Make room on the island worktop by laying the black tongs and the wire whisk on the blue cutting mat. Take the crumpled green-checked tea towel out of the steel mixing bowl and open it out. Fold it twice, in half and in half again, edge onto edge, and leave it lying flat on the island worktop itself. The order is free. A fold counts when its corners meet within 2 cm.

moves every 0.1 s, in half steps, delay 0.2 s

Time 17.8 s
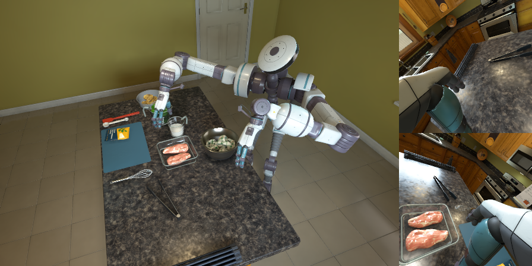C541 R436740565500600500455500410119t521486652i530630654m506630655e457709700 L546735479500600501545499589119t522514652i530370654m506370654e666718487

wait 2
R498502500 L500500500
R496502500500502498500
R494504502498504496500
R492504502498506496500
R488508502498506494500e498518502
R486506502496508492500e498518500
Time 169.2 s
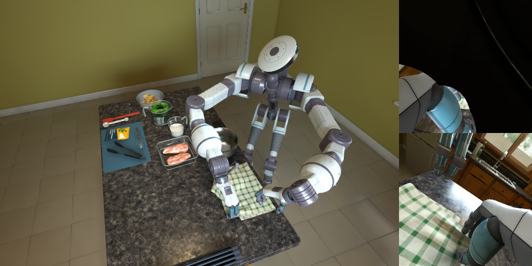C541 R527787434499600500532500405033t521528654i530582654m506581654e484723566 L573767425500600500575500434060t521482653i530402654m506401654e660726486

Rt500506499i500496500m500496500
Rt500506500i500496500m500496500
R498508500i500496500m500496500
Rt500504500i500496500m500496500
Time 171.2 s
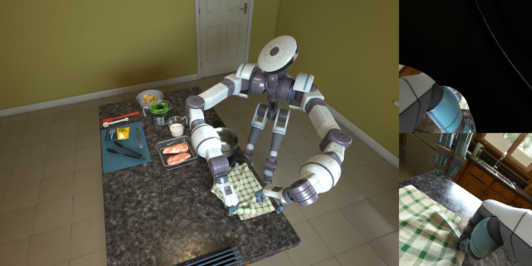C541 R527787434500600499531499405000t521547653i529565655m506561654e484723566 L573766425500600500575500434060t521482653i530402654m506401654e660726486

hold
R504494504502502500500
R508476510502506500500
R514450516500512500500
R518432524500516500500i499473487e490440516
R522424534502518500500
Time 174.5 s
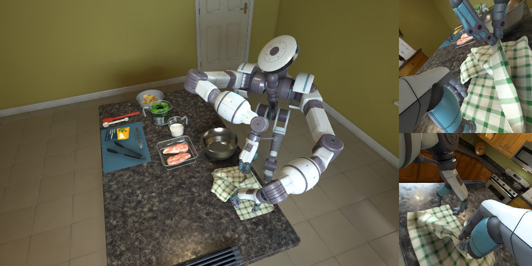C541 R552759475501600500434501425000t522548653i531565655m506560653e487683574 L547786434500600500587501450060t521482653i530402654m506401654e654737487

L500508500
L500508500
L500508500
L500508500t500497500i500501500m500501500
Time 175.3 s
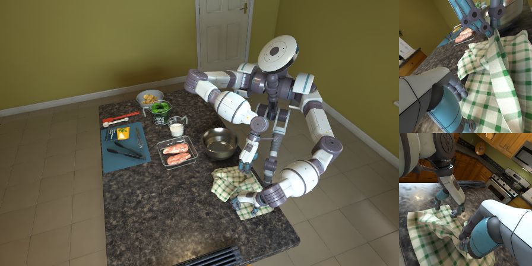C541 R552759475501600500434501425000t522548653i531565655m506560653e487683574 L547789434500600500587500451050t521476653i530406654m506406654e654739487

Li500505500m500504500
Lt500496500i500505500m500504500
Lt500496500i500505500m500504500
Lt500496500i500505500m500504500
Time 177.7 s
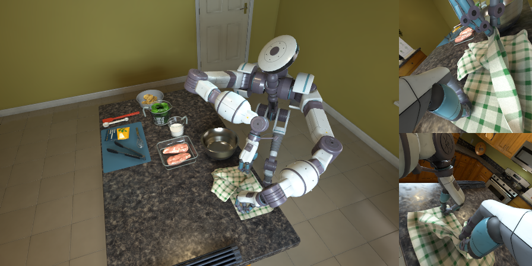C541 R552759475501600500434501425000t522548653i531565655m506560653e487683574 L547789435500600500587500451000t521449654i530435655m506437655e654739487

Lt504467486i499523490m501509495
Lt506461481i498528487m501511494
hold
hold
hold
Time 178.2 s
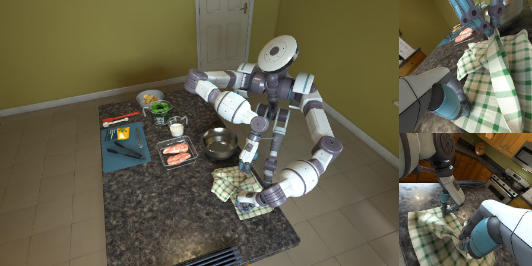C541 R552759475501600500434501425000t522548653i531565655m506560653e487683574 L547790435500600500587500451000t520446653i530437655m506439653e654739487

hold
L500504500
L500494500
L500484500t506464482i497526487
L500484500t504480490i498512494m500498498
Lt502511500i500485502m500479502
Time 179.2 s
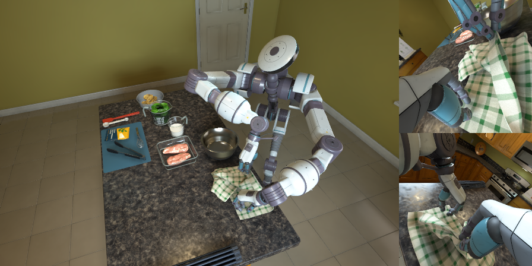C541 R552759475501600500434501425000t522548653i531565655m506560653e487683574 L547787434500600500587500451049t521475654i531406655m506405655e654738487

Li499498500m500498500
hold
hold
hold
hold
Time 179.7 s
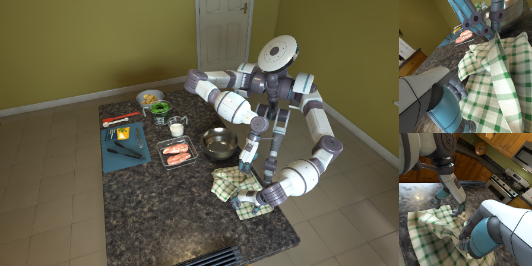C541 R552759475501600500434501425000t522548653i531565655m506560653e487683574 L547787435500600500587500451060t521483653i530402655m506402655e654738487

L500502500500498500500
L500508500
L500514500
L500516500
L500512500
L500510500
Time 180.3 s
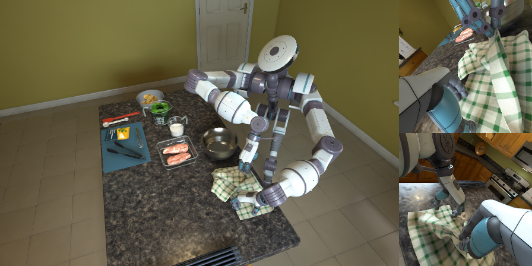C541 R552759475501600500434501425000t522548653i531565655m506560653e487683574 L547790435500600500587500451060t521483653i530402655m506402654e654739487

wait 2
Li500499500
hold
Lt500499500
L500508500
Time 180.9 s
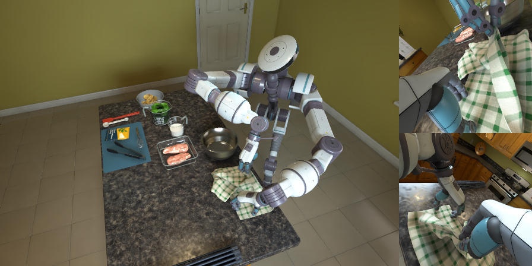C541 R552759475501600500434501425000t522548653i531565655m506560653e487683574 L547790435499600500587501451058t521482653i530403654m506403654e654740487

Lt500496500i500503500m500503500
Lt500494500i500505500m500505500
hold
Lt500495500i500505500m500505500
Lt500496500i500505500m500504500
Lt500496500m500504500
Lt500496500i500505500m500504500
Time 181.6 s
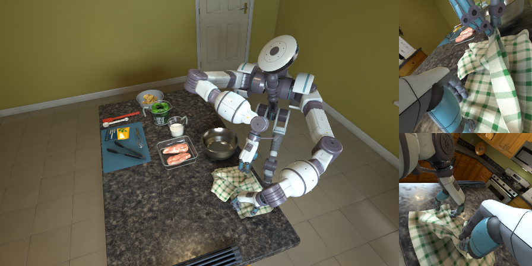C541 R552759475501600500434501425000t522548653i531565655m506560653e487683574 L547790435500600500587500451049t521478653i530408654m506409654e654740487

Lt500496500m500504500
Lt500496500i500505500m500504500
Lt500496500i500505500m500504500
Lt500495500m500504500
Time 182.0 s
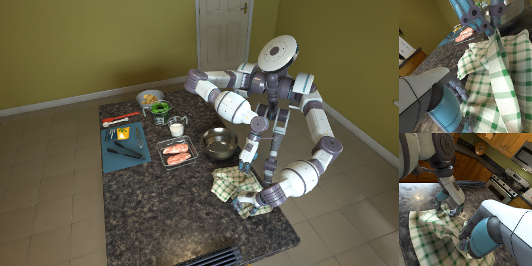C541 R552759475501600500434501425000t522548653i531565655m506560653e487683574 L547790435500600500587500451041t521475653i529412654m506414654e654739487

Li500505500m500504500
Lt501495500i500505500m500504500
Lt501495500i500505500m500504500
Lt500495500i500505500m500504500
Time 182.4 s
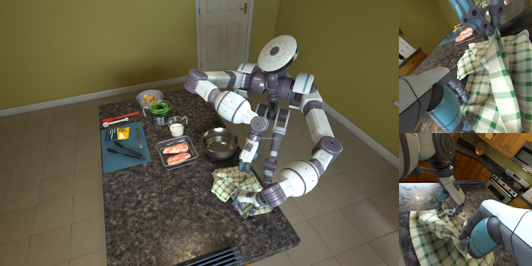C541 R552759475501600500434501425000t522548653i531565655m506560653e487683574 L547790435500600500587500451031t521470653i529418655m506419654e654739487

Lt500495500i500505500m500504500
Lt500495500i500505500m500504500
Lt500495500i500505500m500504500
Lt500494500i500505500m500504500
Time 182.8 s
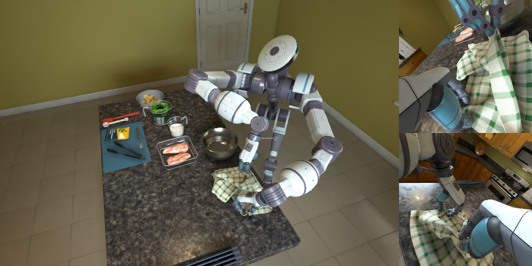C541 R552759475501600500434501425000t522548653i531565655m506560653e487683574 L547790435500600500587500451022t521466653i529423655m506424654e654739487

Lt500494500i500506500m500505500
L500508498t500494500i500506500m500505500
Lt500494500i500506500m500505500
Lt500494500i500506500m500505500
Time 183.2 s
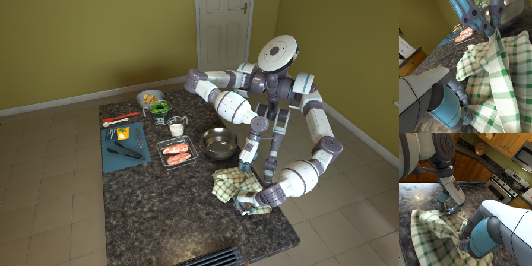C541 R552759475501600500434501425000t522548653i531565655m506560653e487683574 L547789435500600500587500451008t521459654i529430655m506430654e654739487

Lt500494499i500507499m500505500
Lt500494500i500507499m500505500
Lt500494500m500505500
Lt501492498i500506498m500502499
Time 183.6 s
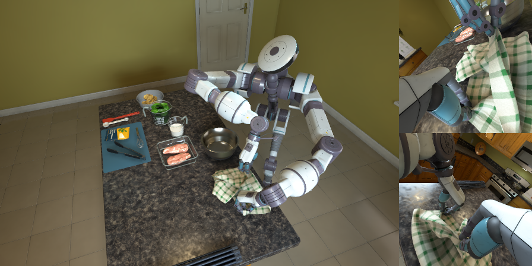C541 R552759475501600500434501425000t522548653i531565655m506560653e487683574 L547789435500600500587500451000t521455654i530435655m506435655e654739487

Lt503477491i499517493m501508496
Lt505464484i498526488m501513493
Lt505460481i498529486m501514493
hold
Lt505461482
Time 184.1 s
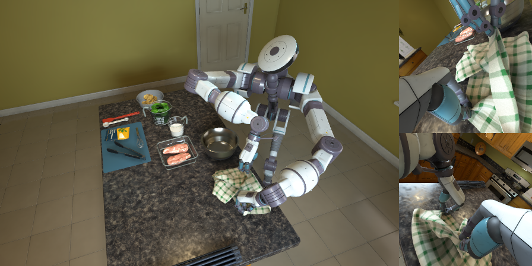C541 R552759475501600500434501425000t522548653i531565655m506560653e487683574 L547790435500600500587500451000t521453654i530436655m505439654e654739487

Lm503510495
hold
hold
hold
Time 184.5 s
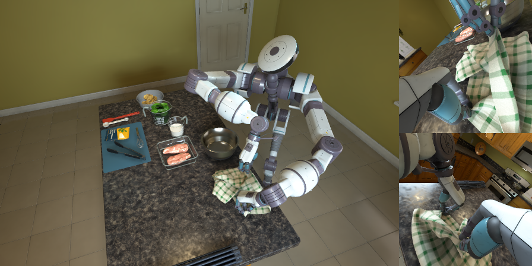C541 R552759475501600500434501425000t522548653i531565655m506560653e487683574 L547790435500600500587500451000t521453654i531437655m505440654e654739487

R500486504498502500500 L504490498500496500500
R498470510496502498500 L506468494500490502500
R498450516496504496500 L510436490500482504500
R496436524496504496500e488472530 L514416490500476506500
R498426530492504494500e484466538 L518404488498474506500e548458496
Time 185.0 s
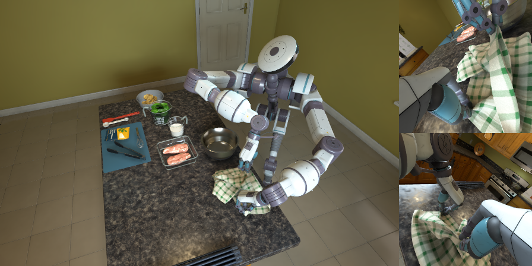C541 R551755476502600499434500425000t522548653i531565655m506560653e485682577 L548785434499600500590501456000t521453654i531437655m505440654e657737487

R498424532490506492500e480468544 L522402486498472506500e550454498
R496418534488508490500e478472548 L526400482498472508500e550454502
R496418536488508488500e478474548 L534402480500472508500e550458502
R498416536488508488500e478474550 L540400480500472506500e552458504
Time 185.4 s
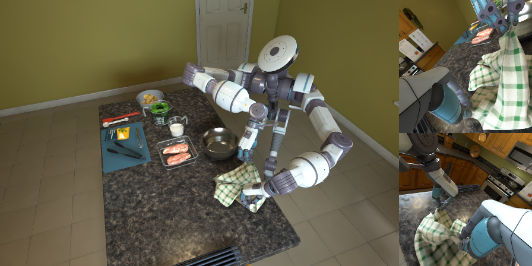C541 R551737483507599491430498429000t522548653i531565655m506560653e481675586 L552763430495600498597505476000t521453654i531437655m505440654e667728486

R498416536486510488500e478482548 L544402482500472506500e550458506
R500414538486510488500e472506536 L546400480498472506500e550458508
R498414538486510488500e472508534 L548400478498472506500e548458510
R500416534488508488500e480500532 L546402478498472506500e542458510
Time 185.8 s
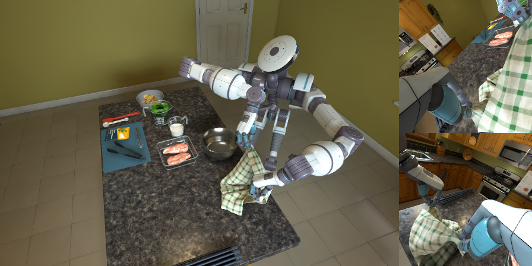C541 R551722490514597481426497433000t522548653i531565655m506560653e476672596 L560745426491600497599508494000t521453654i531437655m505440654e678719488

R504416532488508488500e484508520 L546404478500470506500e540458512
R506414528488508488500e490504514 L548402480500472506500e536456512
R508414526490506490500e498486516 L546400482498472506500e532454514
R512412522492506492500e508470516 L544400484498472506500e530454514
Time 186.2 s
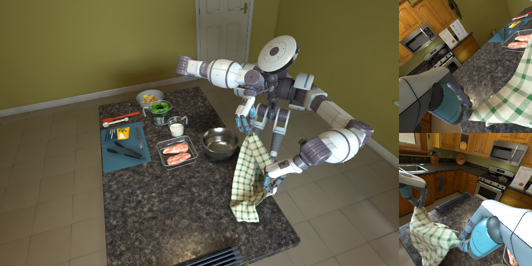C541 R552701497522593469421498438000t522548653i531564655m506560653e472673601 L571721421488599494598513517000t521453654i531437655m505440654e686710490

R514412520494504494500e514464514 L542398488498472506500e522454516
R518410514494504494500e520462510 L540396492498474506500e518454514
R518410512494504496500e522462506 L536396496498476506500e512452514
R520412510494504496500e524462504 L534396500498478504500e508448516
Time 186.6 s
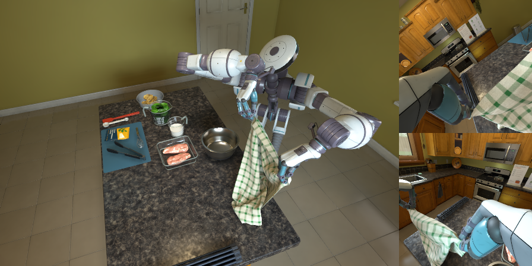C541 R555685501525590464419498441000t522547653i531564655m506560653e475666604 L578703418485598490593517534000t521453654i531437655m505440654e691700493

R520412510494504494500e524462504 L530394502498478504500e502446516
R520410512492504494500e522476490 L528392506498478504500e498446518
R520410512492504496500e522486478 L528392508498478504500e494444518
R522414510494504494500 L526392508498478504500e490442518
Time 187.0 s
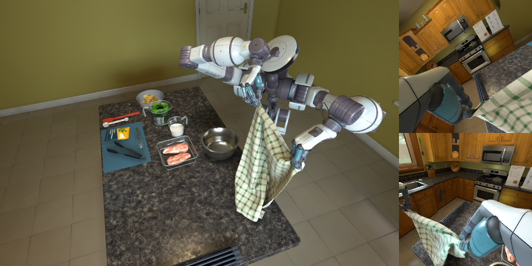C541 R559666503527587459417499444000t522548653i531564655m506560653e480659604 L585680418484598487585520548000t521453654i531437655m505440654e692689496

R526418510494504494500 L528394506498478504500e490444520
R534422514494504496500 L532396510498478504500e492444522
R542428518494504496500 L540398514498478504500e496446524
R548438520494502496500 L548410518500482504500e504454524
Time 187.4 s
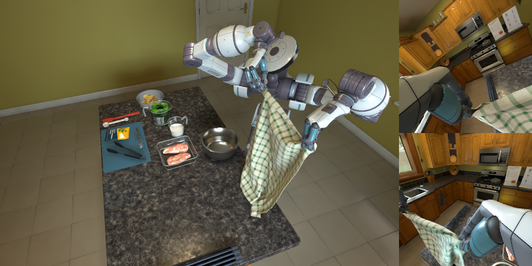C541 R564648505529584454416500446000t522547653i531564655m506560653e486653602 L591658419483597484576523561000t521453654i531437655m505440654e690678500

R550450518496502498500 L556426520498486502500
R552460516496502498500 L562444520498490502500
R554468514 L566456520500492500500e522496510
R546474514 L558468516500494500500e516502504
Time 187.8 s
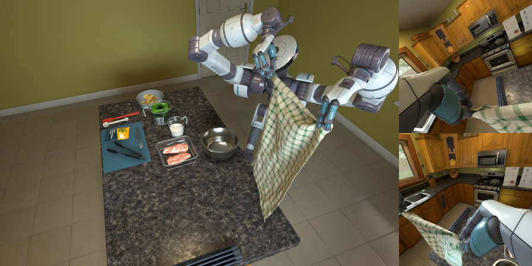C541 R574636509530582451415500447000t522547653i531564655m506560653e495645601 L601640423482597481567526569000t521453654i531437655m505440654e693670505

R532482510498500498500 L540478514500496500500
R514490506 L520488508
L502494504500498500500
L496500500
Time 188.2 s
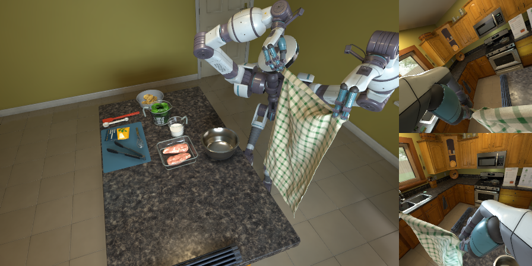C541 R583631512531581450415500448000t522547653i531564655m506560653e500642600 L612634426482596480564526572000t521453654i531437655m505440654e696670506

hold
hold
hold
hold
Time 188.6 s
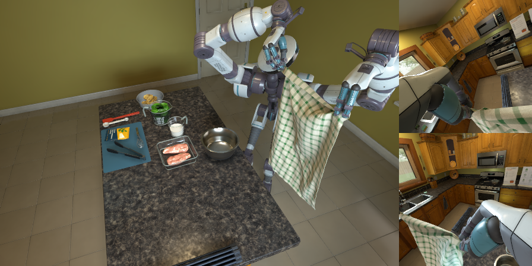C541 R583631512531581450415500448000t522547653i531564655m506560653e500642600 L612634426482596480564526572000t521453654i531437655m505440654e696670506

hold
hold
hold
hold
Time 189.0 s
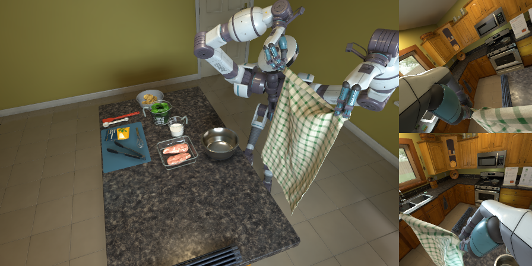C541 R583631512531581450415500448000t522547653i531564655m506560653e500642600 L612633426482596480564526572000t521453654i531437655m505440654e696670506

hold
hold
hold
hold
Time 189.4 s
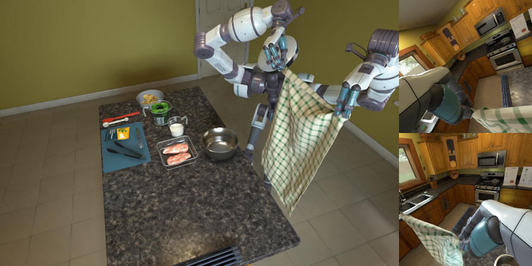C541 R583631512531581450415500448000t522547653i531564655m506560653e500642600 L612633426482596480564526572000t521453654i531437655m505440654e696670506

hold
hold
hold
hold
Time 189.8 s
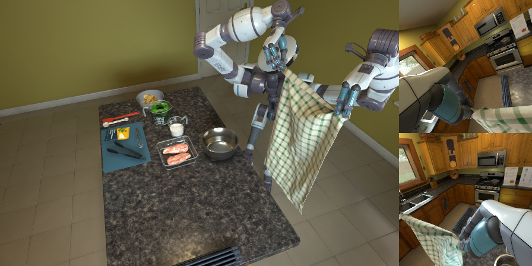C541 R583631512531581450415500448000t522547653i531564655m506560653e500642600 L612633426483596480564526572000t521453654i531437655m505440654e696670506

hold
hold
hold
hold
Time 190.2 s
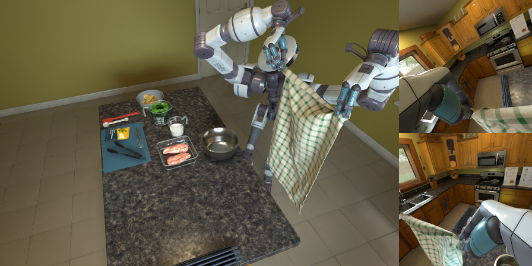C541 R583631512531581450415500448000t522547653i531564655m506560653e500642600 L612633426483596480564526572000t521453654i531437655m505440654e696670506

hold
hold
hold
hold
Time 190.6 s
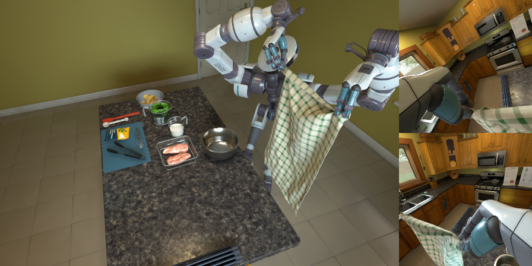C541 R583631512531581450415500448000t522547653i531564655m506560653e500642600 L612633426482596480564526572000t521453654i531437655m505440654e696670506

hold
hold
hold
hold
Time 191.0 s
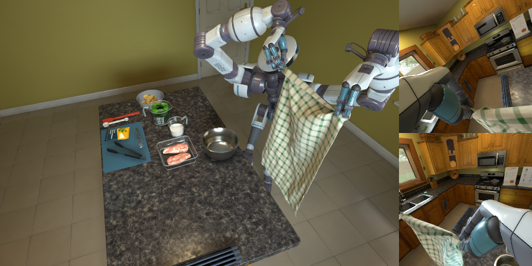C541 R583631512531581450415500448000t522547653i531564655m506560653e500642600 L612633426483596480564526572000t521453654i531437655m505440654e696670506

hold
hold
hold
hold
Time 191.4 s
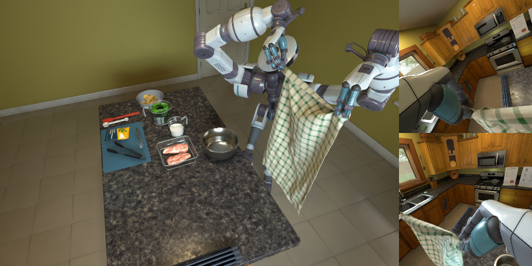C541 R583631512531581450415500448000t522547653i531564655m506560653e500642600 L612633426483596480564526572000t521453654i531437655m505440654e696670506

hold
hold
hold
hold
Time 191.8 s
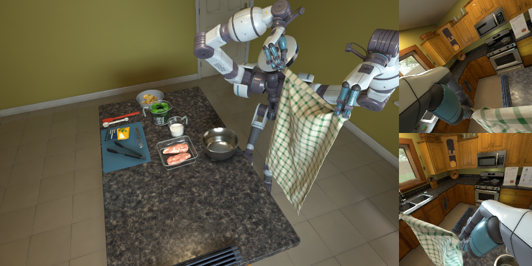C541 R583631512531581450415500448000t522547653i531564655m506560653e500642600 L612633426483596480564526572000t521453654i531437655m505440654e696670506

hold
hold
hold
hold
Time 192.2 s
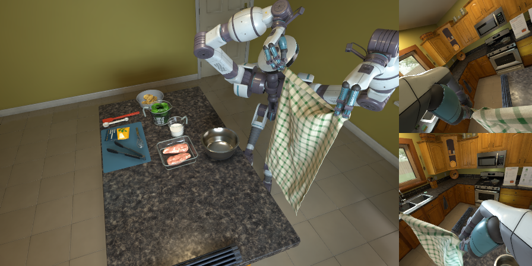C541 R583631512531581450415500448000t522547653i531564655m506560653e500642600 L612633426483596480564526572000t521453654i531437655m505440654e696670506

hold
hold
hold
hold
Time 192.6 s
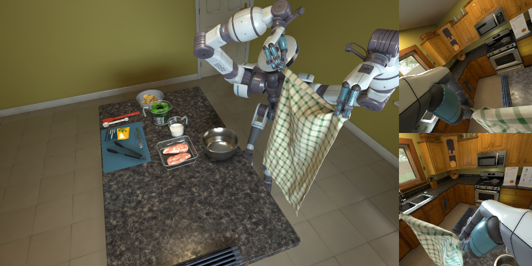C541 R583631512531581450415500448000t522547653i531564655m506560653e500642600 L612633426483596480564526572000t521453654i531437655m505440654e696670506

hold
hold
hold
hold
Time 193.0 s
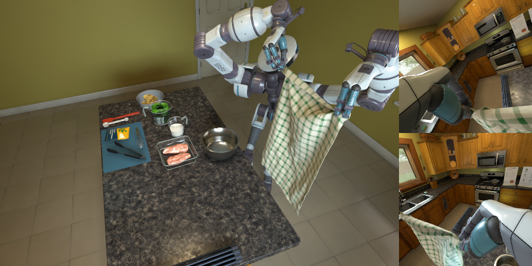C541 R583631512531581450415500448000t522547653i531564655m506560653e500642600 L612633426483596480564526572000t521453654i531437655m505440654e696670506

hold
hold
hold
hold
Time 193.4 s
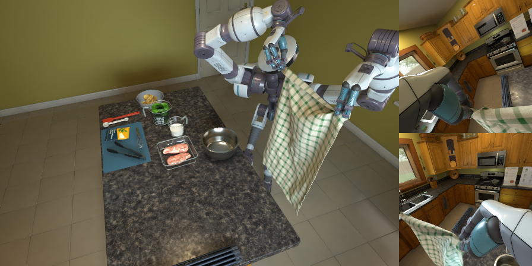C541 R583631512531581450415500448000t522547653i531564655m506560653e500642600 L612633426483596480564526572000t521453654i531437655m505440654e696670506

hold
hold
hold
hold
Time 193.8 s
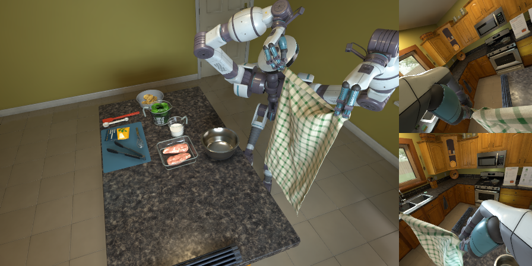C541 R583631512531581450415500448000t522547653i531564655m506560653e500642600 L612633426483596480564526572000t521453654i531437655m505440654e696670506

hold
hold
hold
hold
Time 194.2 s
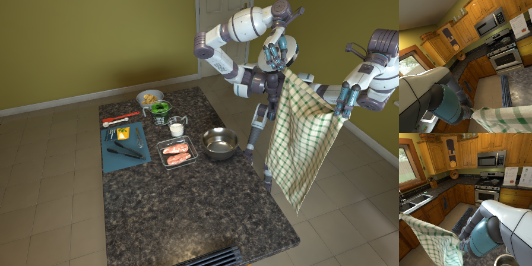C541 R583631512531581450415500448000t522547653i531564655m506560653e500642600 L612633426483596480564526572000t521453654i531437655m505440654e696670506

hold
hold
hold
hold
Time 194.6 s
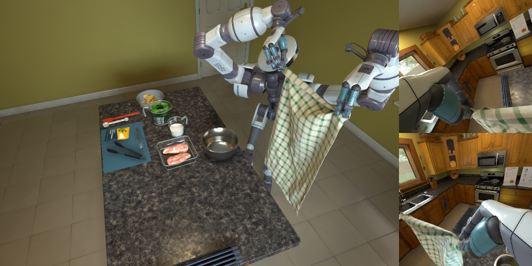C541 R583631512531581450415500448000t522547653i531564655m506560653e500642600 L612633426483596480564526572000t521453654i531437655m505440654e696670506

hold
hold
hold
hold
